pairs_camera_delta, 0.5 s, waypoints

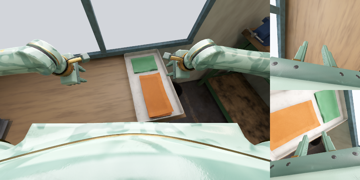R 175 -102 512, -18 1 98, -2 -100 1, 38. L -247 -69 477, 2 8 100, 17 98 -8, 40. Base. Head 0 64. Camera 1406, 0 -44 -90

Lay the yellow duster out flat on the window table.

R: position x=+1 y=+2 z=-2 rotation rx=-0.3 ry=+0.0 rz=+0.8 grip=+2 | L: position x=-12 y=+3 z=-6 rotation rx=-0.7 ry=+0.1 rz=+0.1 | base forward=+0 left=+0 turn_left=+0.0
